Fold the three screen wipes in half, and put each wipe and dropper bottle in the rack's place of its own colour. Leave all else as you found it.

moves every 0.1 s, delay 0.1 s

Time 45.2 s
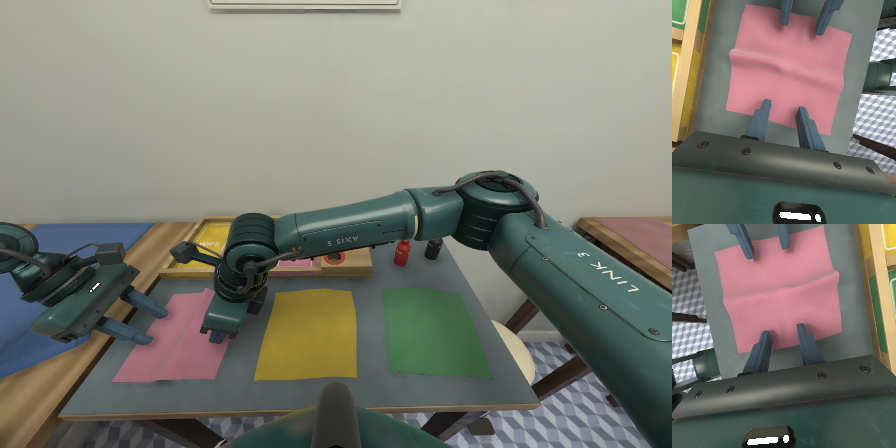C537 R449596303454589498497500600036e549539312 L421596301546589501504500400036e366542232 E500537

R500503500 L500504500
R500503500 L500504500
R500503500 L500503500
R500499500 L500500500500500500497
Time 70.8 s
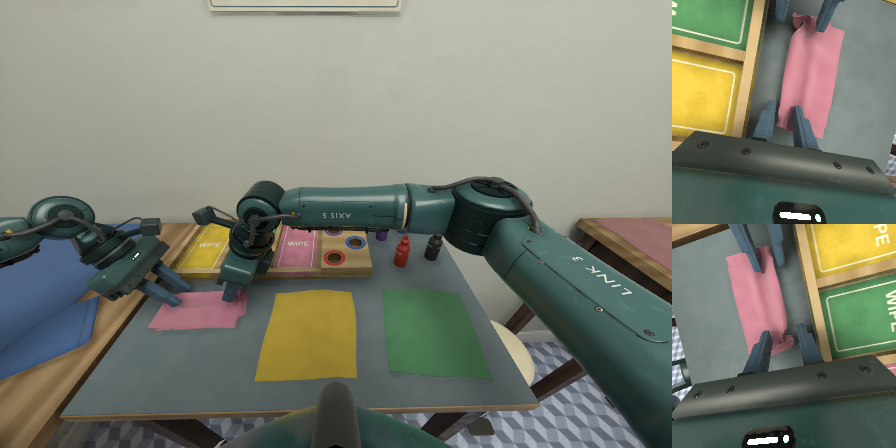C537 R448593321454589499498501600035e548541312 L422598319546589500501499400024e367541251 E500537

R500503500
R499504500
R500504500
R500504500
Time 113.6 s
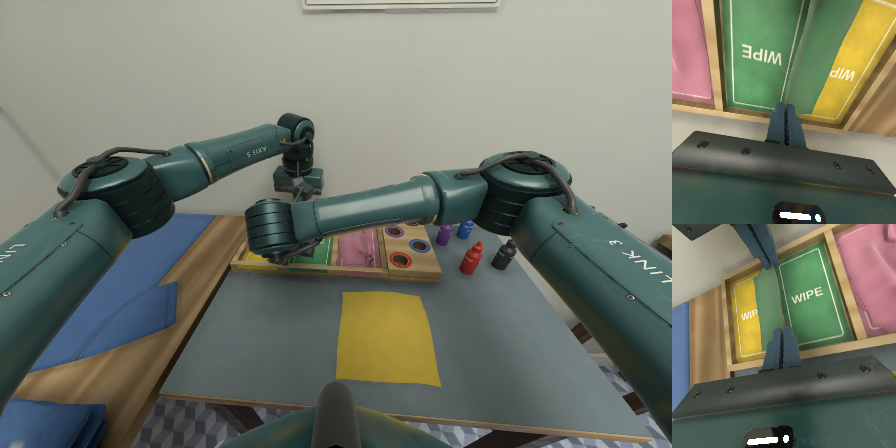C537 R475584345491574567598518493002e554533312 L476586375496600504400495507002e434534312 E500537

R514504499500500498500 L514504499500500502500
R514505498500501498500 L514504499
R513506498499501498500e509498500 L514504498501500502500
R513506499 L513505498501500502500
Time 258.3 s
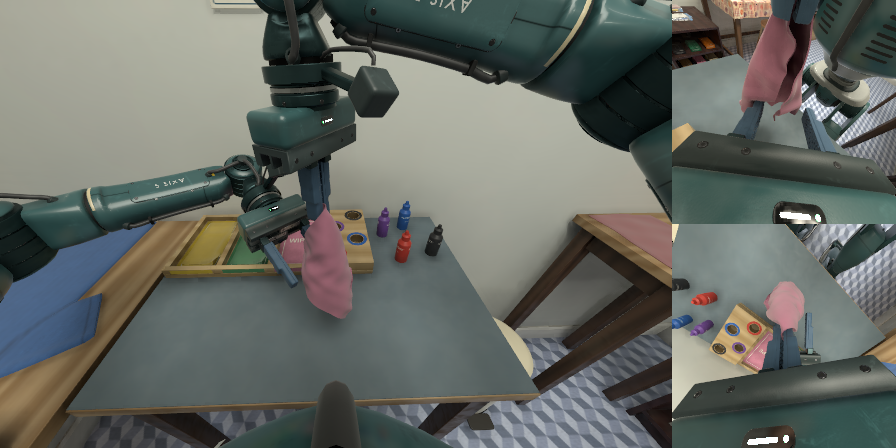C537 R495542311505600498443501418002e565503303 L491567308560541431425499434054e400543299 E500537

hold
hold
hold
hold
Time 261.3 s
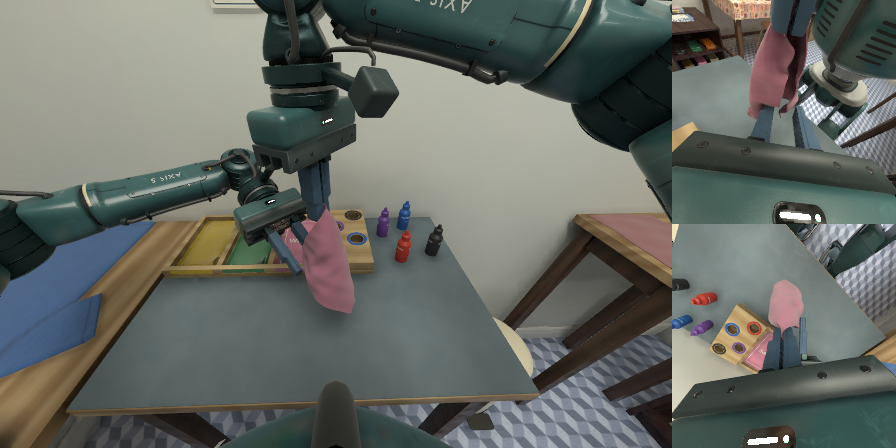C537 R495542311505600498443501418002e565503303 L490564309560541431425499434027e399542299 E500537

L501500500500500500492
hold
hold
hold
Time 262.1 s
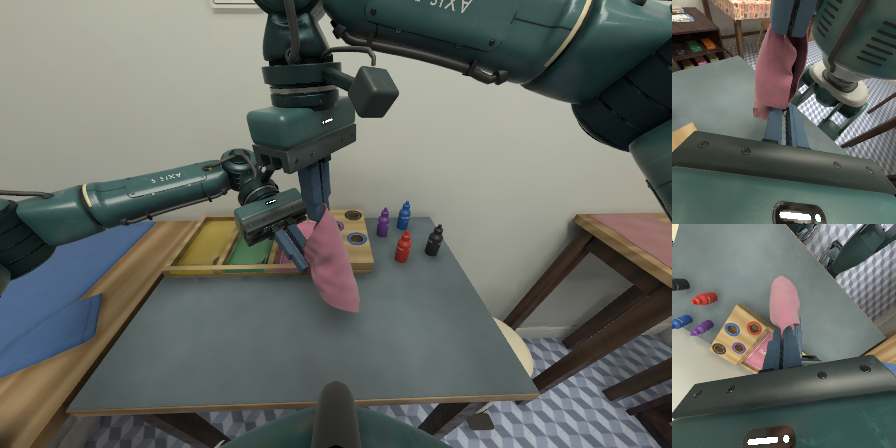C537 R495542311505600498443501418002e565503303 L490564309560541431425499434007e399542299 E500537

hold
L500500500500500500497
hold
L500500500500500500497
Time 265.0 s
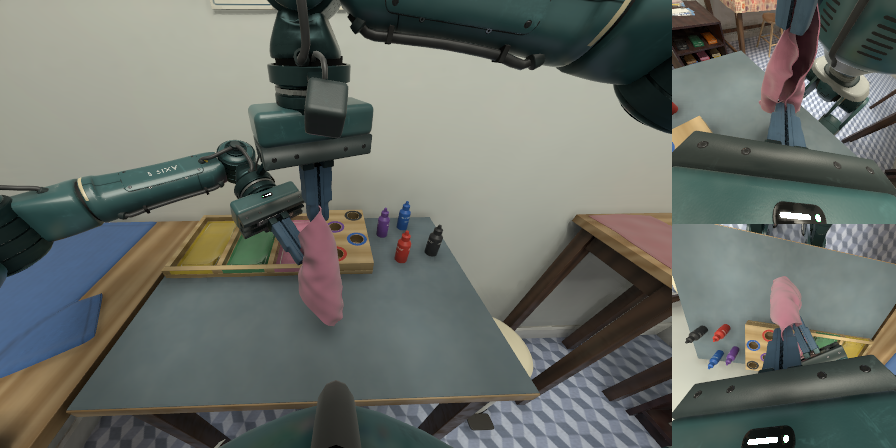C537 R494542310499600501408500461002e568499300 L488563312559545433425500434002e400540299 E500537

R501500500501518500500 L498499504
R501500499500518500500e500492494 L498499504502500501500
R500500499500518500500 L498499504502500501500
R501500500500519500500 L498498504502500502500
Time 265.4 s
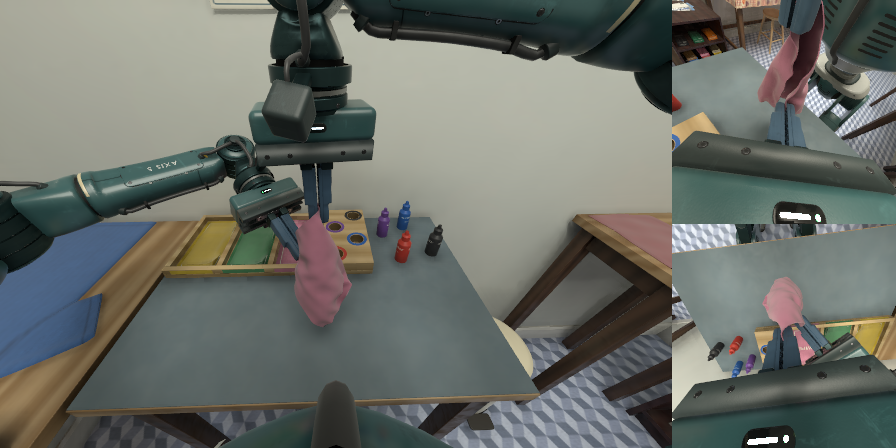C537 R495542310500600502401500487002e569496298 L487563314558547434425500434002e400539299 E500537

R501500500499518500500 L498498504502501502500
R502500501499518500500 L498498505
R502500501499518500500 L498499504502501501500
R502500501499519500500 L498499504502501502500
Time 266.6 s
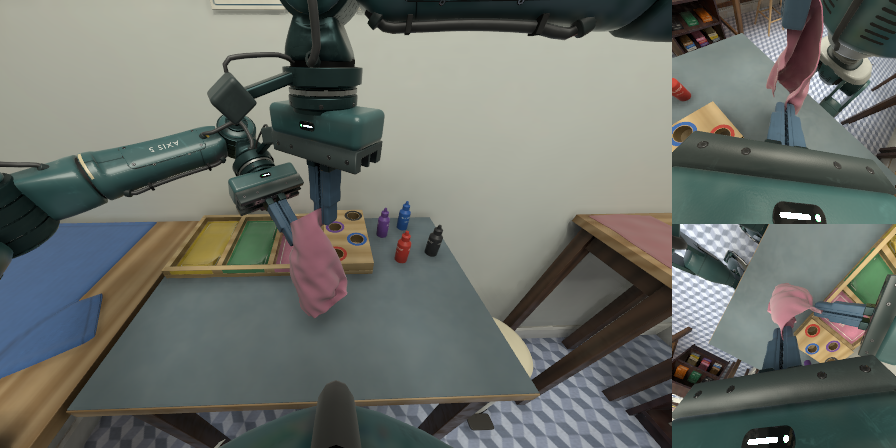C537 R497542310499600498421500561002e570491294 L484561319552557437423499436002e403535301 E500537

R501500500499518501500 L499498505503502502500
R501501501499518502500e503495495 L499498506503502502500
R500501501499518502500 L499498506503502503500
R500501500498518502500 L500498506503502503500
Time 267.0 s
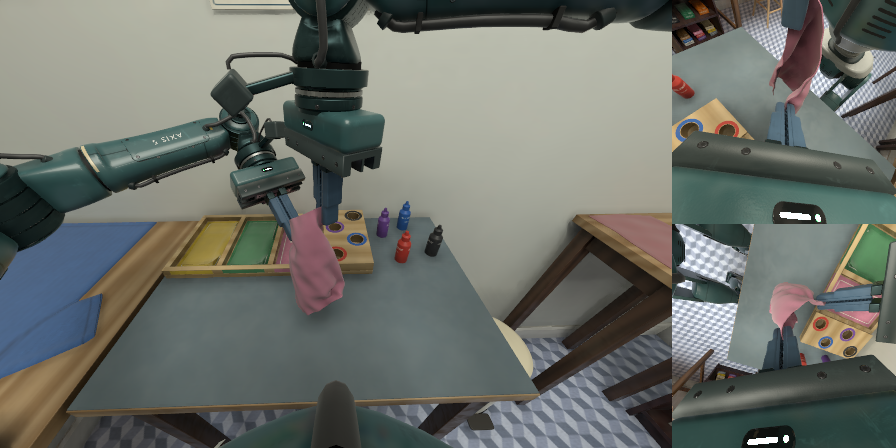C537 R497543311496600497442500582002e572489292 L484560322548562438421499438002e405533302 E500537

R501502500498518503500 L500498507504502503500
R501502501499517503500 L500499507504502502500
R500501501499518503500 L500498507504502503500
R500501501499518503500e505495493 L500498506504503503500
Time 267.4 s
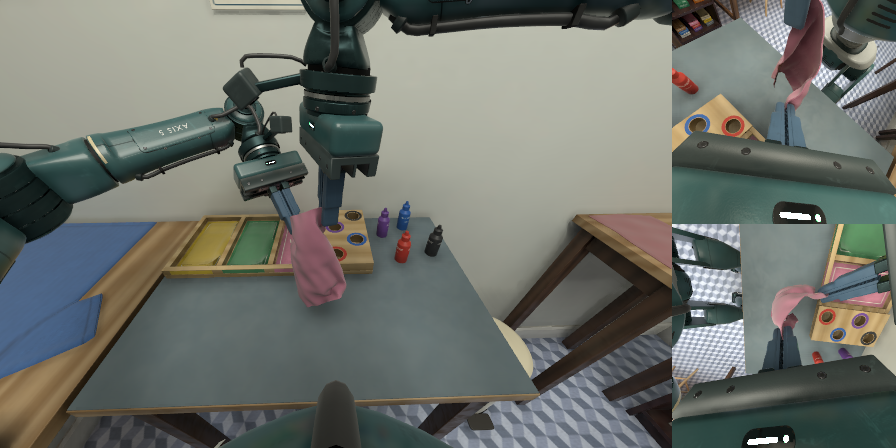C537 R497543311491600497466500594002e574488291 L484559324544567440420499441002e408531303 E500537

R500501502499518504500 L500498507505503503500
R500502502500517505500 L501498508505503503500
R500502502500517505500 L501497509504503503500
R500502503500518505500 L501498508505504503500
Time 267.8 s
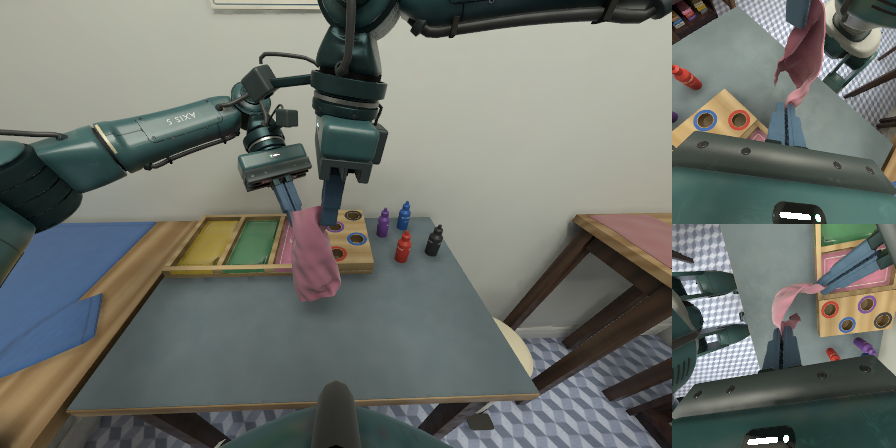C537 R497544311484599499491500600002e577487288 L484558328538573443417499444002e412528305 E500537

R500502503500518505500 L501498508505504503500
R500501503500518505500 L501497509505504504500
R500501503501517505500e505493490 L501497510506504504500e512489502
R500502504501517505500 L501497510506504503500
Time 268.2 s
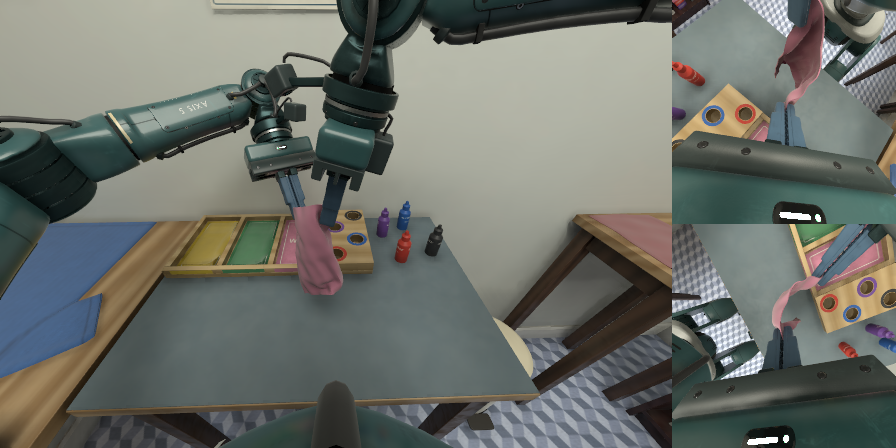C537 R497545313478597503515500599002e580486286 L484557331532578446414499448002e417525306 E500537

R500502504501518505500 L501498509506504503500
R500502505502518505500 L502498510506505503500
R500502505503518504500 L502497511506505503500
R500502504503517504500 L502498510507505503500
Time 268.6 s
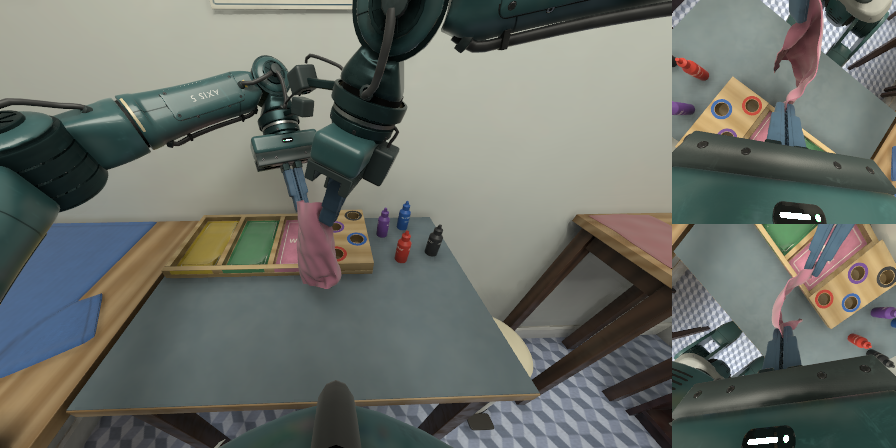C537 R497546315472595513543500590002e582483281 L485556336524584452411499455002e422522307 E500537

R499502504503517504500 L502499510507505503500
R500502505503518504500 L502498511507505503500
R499502506503518504500e491487485 L502498512507505503500
R499502507503518504500 L502498512507505503500
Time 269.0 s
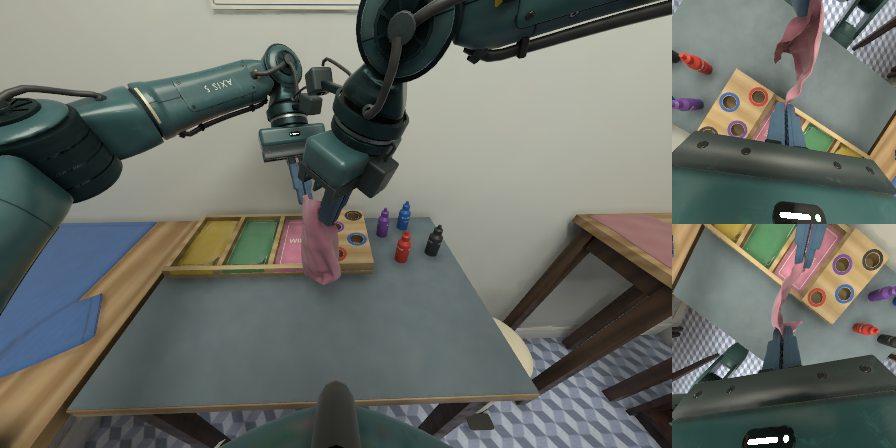C537 R497546316472593523562500578002e581479277 L486555340518589458408500460002e427519308 E500537

R499502508504518503500e489490490 L503497512508506503500
R499502509504517503500e491494496 L503496513508507503500
R499503509504517503500e490496498 L505496514508507503500
R498504509505518503500e488496498 L506497514509507502500
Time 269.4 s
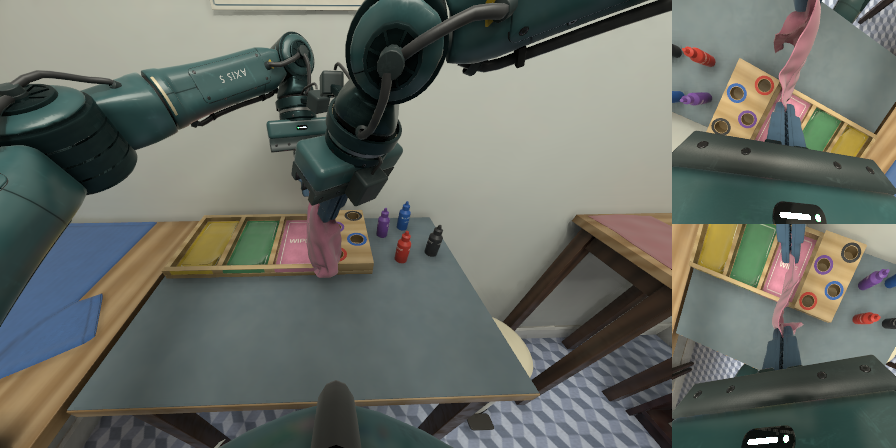C537 R496548320475590536582500557002e577475272 L487553347509594468405499470002e433516308 E500537

R498503510505518502500e486496499 L506497514509507502500
R498503510505517502500e484496500 L506496514509508502500
R498503511505518502500e483497500 L506496515510508502500
R498503510505518502500e482498502 L506496515510508502500
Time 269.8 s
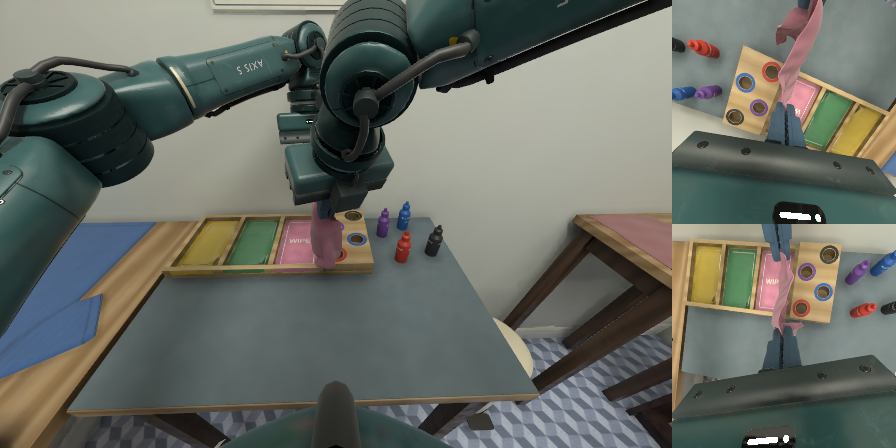C537 R496549325483586548594500534002e571473272 L489552353503598480402500481002e439514308 E500537

R498502509505516501500e483500504 L506496514509507501500
R498503508505513501500e486502506 L505497512508507501500
R498503507504510501500e490503507 L504498509506505501500
R499501505502507500500 L503498506504503500500
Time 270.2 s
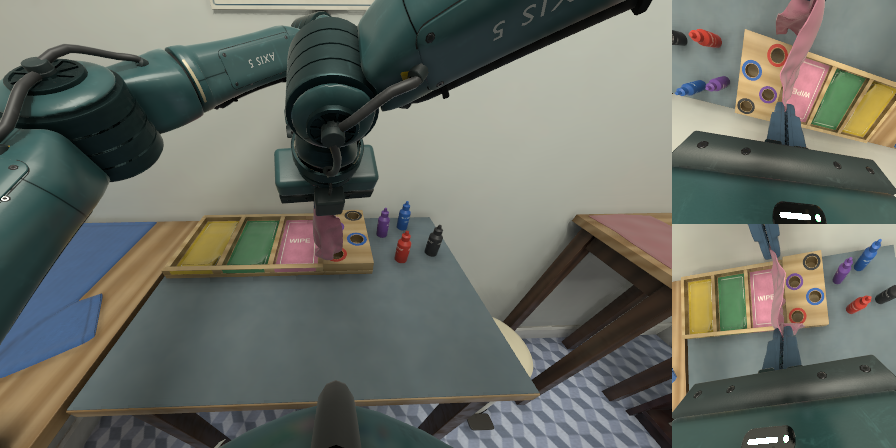C537 R495550328493582557599500513002e564473274 L492550358500600492400499491002e443512307 E500537

R500501502501504500500 L502499503502502500500
L500500501
R500500500
hold
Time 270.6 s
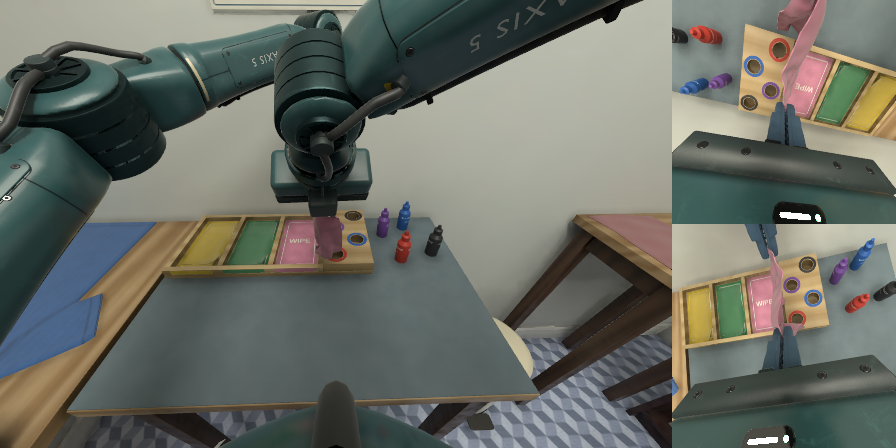C537 R495551329495581558600500508002e561474274 L492550360500600495400499493002e444512307 E500537

hold
hold
hold
R500500500500501501500 L500500501500500499500
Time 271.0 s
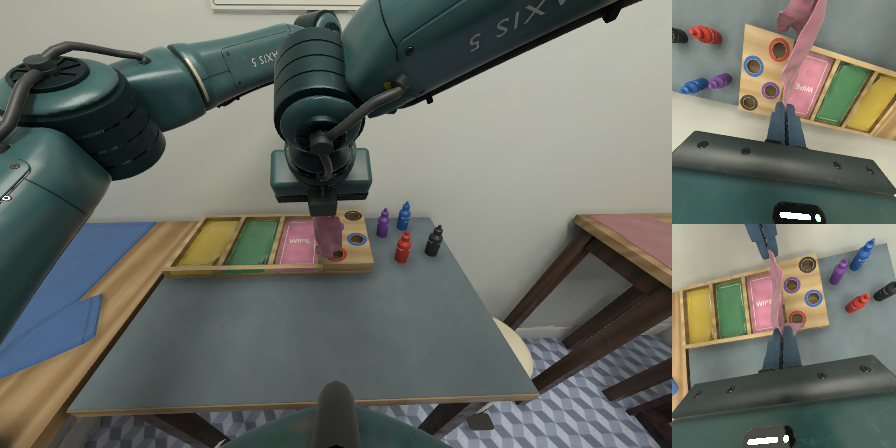C537 R495551329495581558600500508002e561474274 L492550360500600495400499493002e444512307 E500537

R500499501500501503500 L500499502500500498500
R499499502499501505500 L500499503501500496500
R499499503499501507500 L500499504501500495500
R499499504500502508500 L500499505501500494500
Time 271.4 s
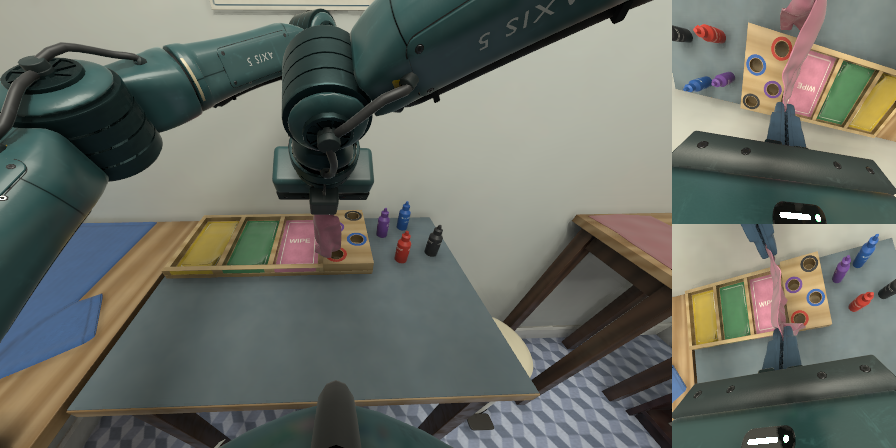C537 R494550330492581558600505507002e563474275 L492550361504600496400503493002e443512307 E500537

R499499505500502508500 L500499506502501494500
R498499506500502508500 L500499506502501494500
R498499506500501507500 L499499507502500494500
R498500506500500507500 L499499507502500494500
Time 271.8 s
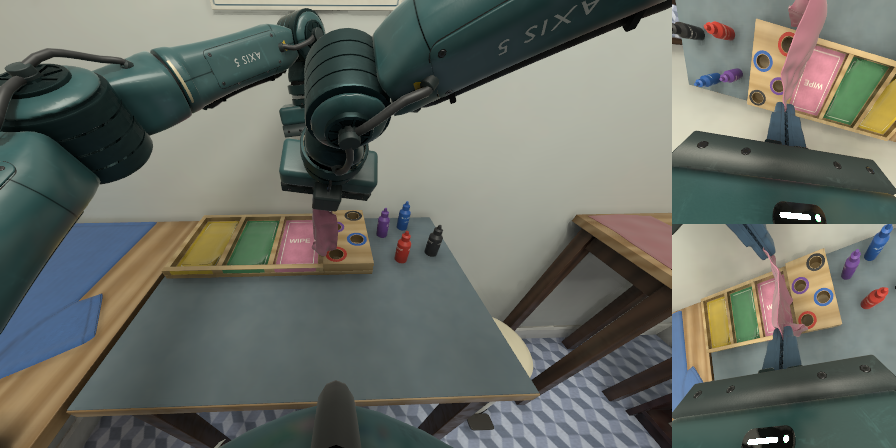C537 R494550332484580558598517504002e567475276 L492549363512599498401512494002e440513307 E500537

R498500507500500506500 L498499507502500494500
R498500507499499505500 L499500508502500495500
R498500506499499505500 L498500508502500495500
R498500506498498504500 L498500508503500495500
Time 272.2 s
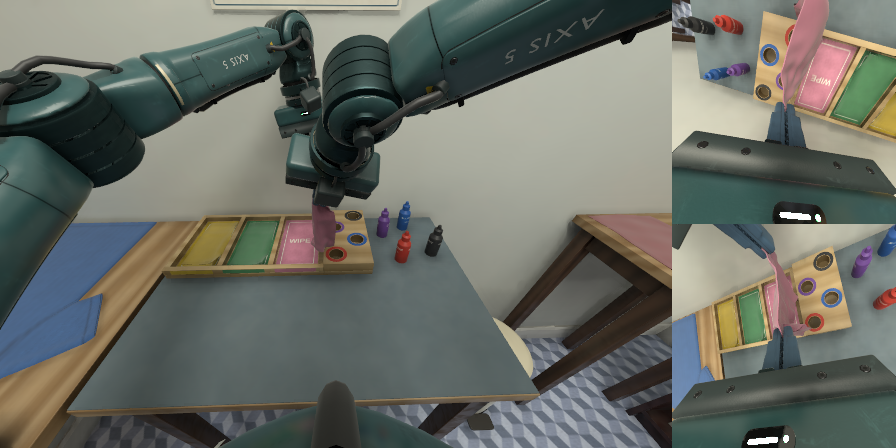C537 R493550335477579557597525505002e570476277 L492549366520598501402520494002e437514307 E500537

R497501507496498504500 L497501508503500494500
R495501508492498504500 L498501509503500494500
R495502508490497504500 L497502510503500494500
R495502507489497504500 L497502510503500495500
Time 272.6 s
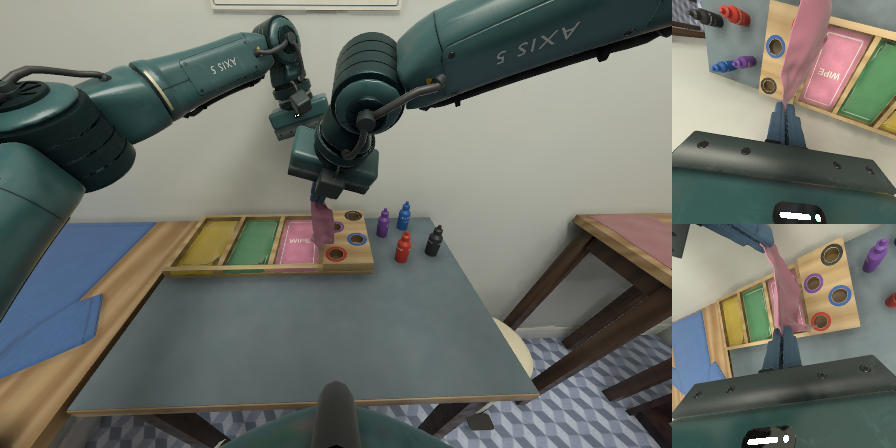C537 R491550338471582550595531505002e573480282 L491549370528596505404529495002e433516308 E500537

R495503506488497504500 L496503510503500496500
R494503506488498503500 L495503509502500497500
R494504505489498502500 L494505508
R492505504490497501500 L493507507
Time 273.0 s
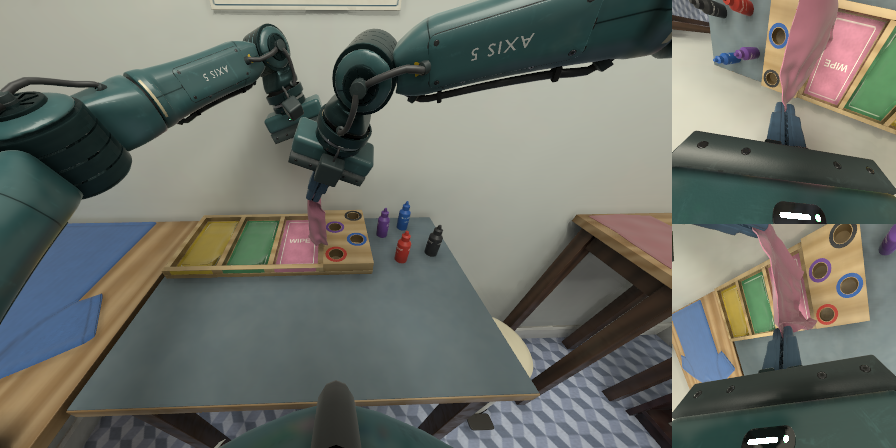C537 R489551341465587534593536503002e575488290 L489551374533594509406534496002e431518308 E500537

R492506504491497501500 L493508505500500499500
R492508504492497500500 L492509504
R492509503493497500500 L492508504
R493507501495497499500 L494506503
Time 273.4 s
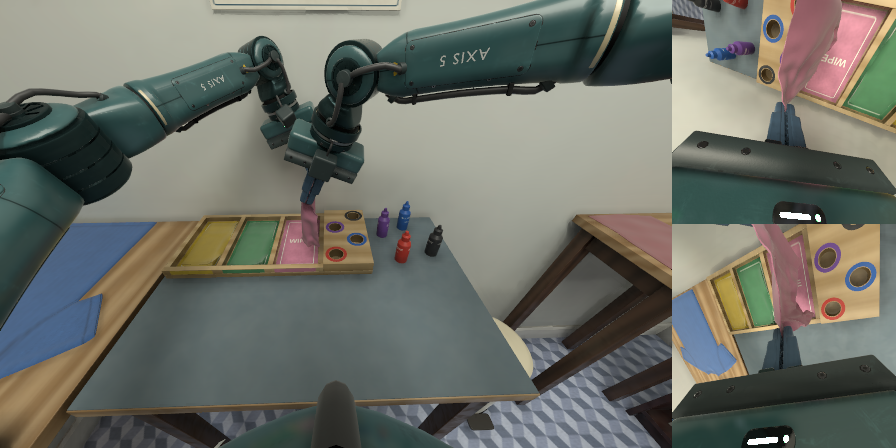C537 R486554342464591522593537502002e573495296 L486554376534594509406535496002e429520308 E500537

R495505501496498499500 L496504502
R497502500
L499501500
hold
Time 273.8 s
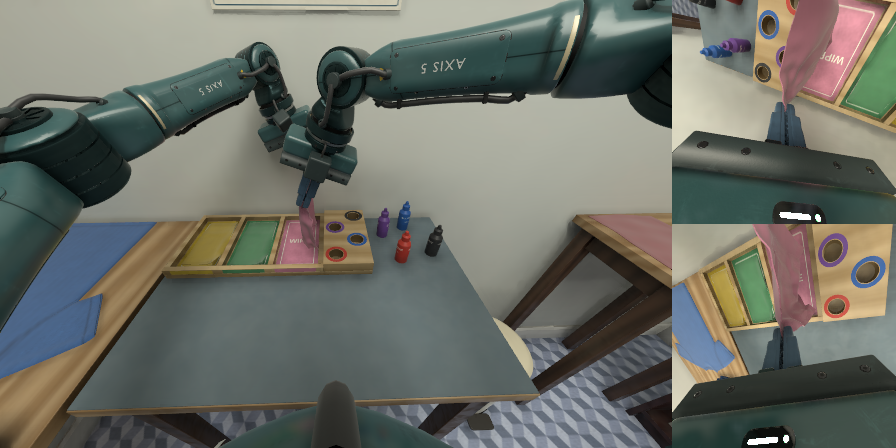C537 R484556342464592515593536502002e570498299 L484556377534594509406535496002e428521308 E500537

hold
hold
hold
hold
hold
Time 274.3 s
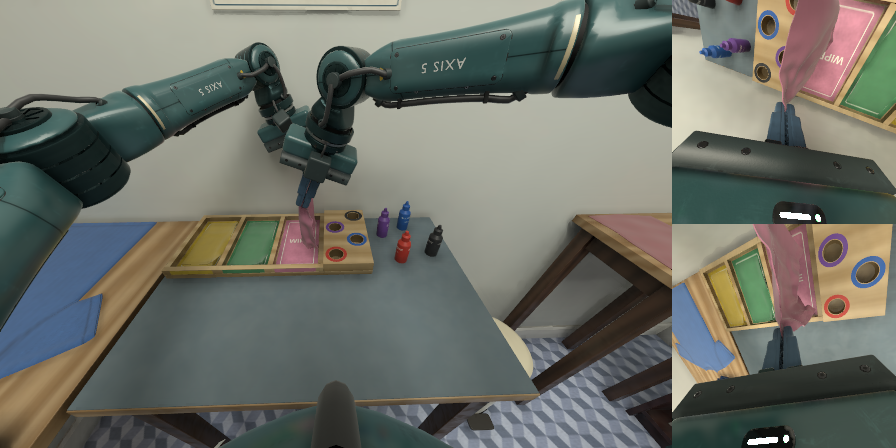C537 R484556342464592515593536503002e570498299 L484556377534594509406535496002e428521308 E500537

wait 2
R503500500 L503499500
R506500500 L506498501
R509500500 L509497501
R510500501 L510497501500501500500
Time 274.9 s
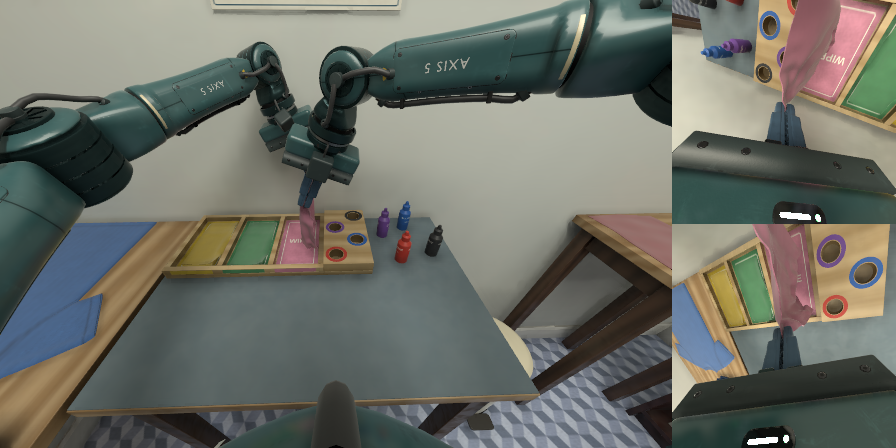C537 R485556342464592515593536503002e571498299 L485555377534594509406535496002e429521309 E500537

R509500501 L508498502
R506501501 L506500502
R503505501 L502504502
R500510501 L500508501
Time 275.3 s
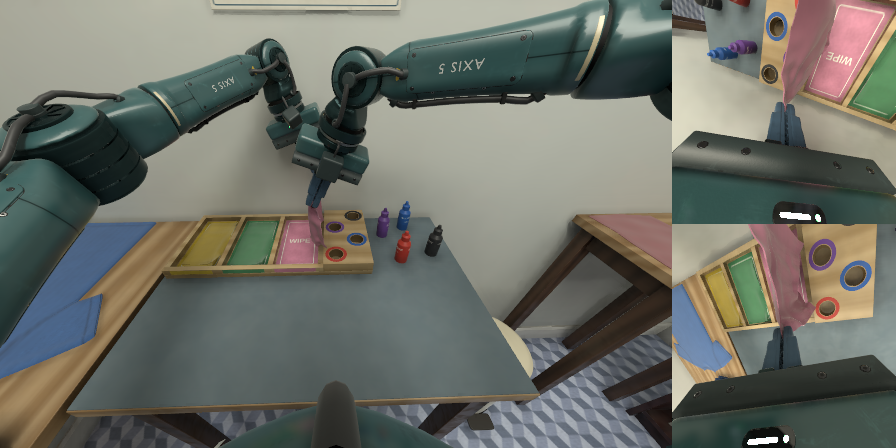C537 R488556343464592515593536503002e574498298 L488555378534594508406535497002e433520309 E500537

R497512501 L497510501
R495511501 L494509501
R493510500 L492508501
R492509500 L491508500
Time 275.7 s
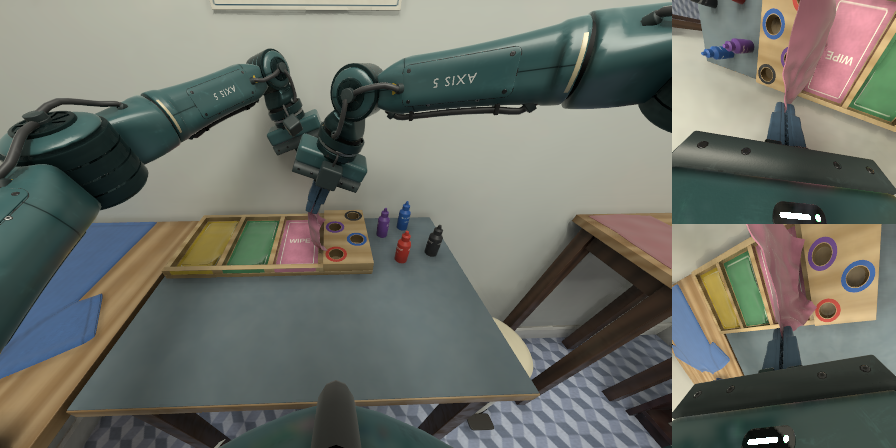C537 R487561343464592515593536503002e573499299 L487558378534594508406535497002e432522309 E500537

R492509500 L491509500
R492508500 L492508500
R492509500 L492507500
R492509500 L492507500
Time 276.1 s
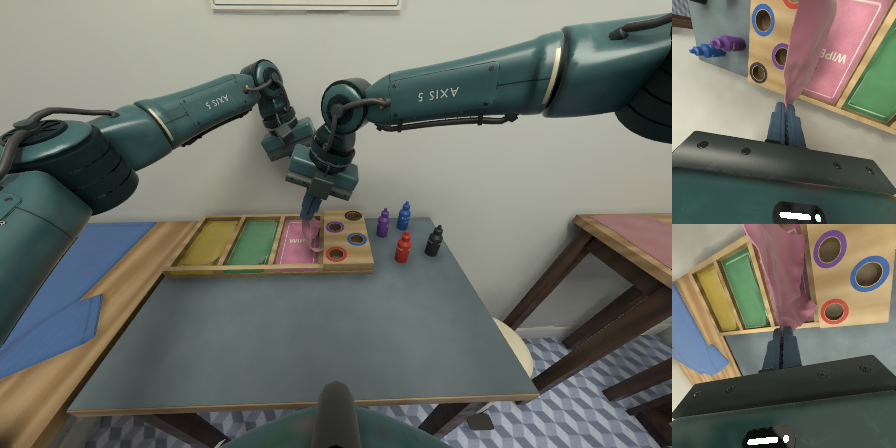C537 R484564343464592515593536503002e570501301 L484562378534594508406535497002e428524309 E500537

R492508500 L492508500
R492507501 L492509500
R491507501 L491509500
R491507500 L490508500
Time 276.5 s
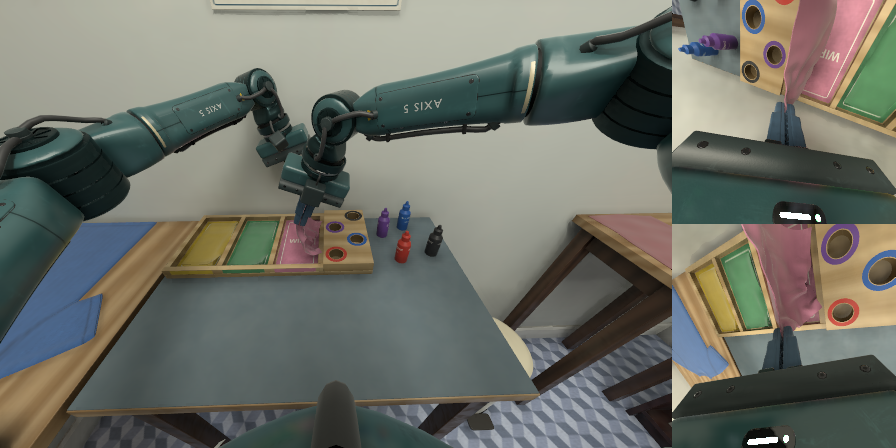C537 R481568343464592515593536503002e567502302 L480565378534594508406535497002e425526309 E500537

R491507499 L491507500
R491507499 L491507500
R490507500 L491507500
R490506500 L491507499
